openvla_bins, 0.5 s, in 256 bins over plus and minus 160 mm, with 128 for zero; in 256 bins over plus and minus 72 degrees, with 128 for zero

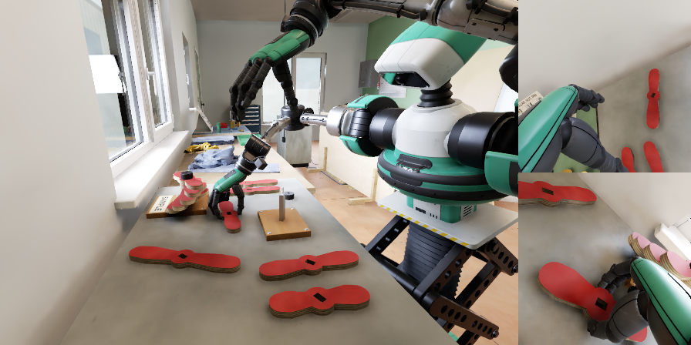R -96 124 785, 3 96 29, -96 10 -25, 46, tips 15 13 125, 24 74 126, 6 74 126, -10 40 65, -21 39 59. L 15 -110 465, 2 96 29, 92 -13 36, 96, tips 15 12 123, 21 -106 124, 4 -106 125, -13 -107 122, -28 -104 102. Base. Camera 362, -2 -96 -29

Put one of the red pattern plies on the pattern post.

134 101 118 128 135 130 80 128 134 126 128 124 127 128 124 127 128 128 125 129 129 126 128 128 128 128 128 128 255 128 128 128 128 128 128 128 128 128 128 128 128 128 128 128 128 128 128
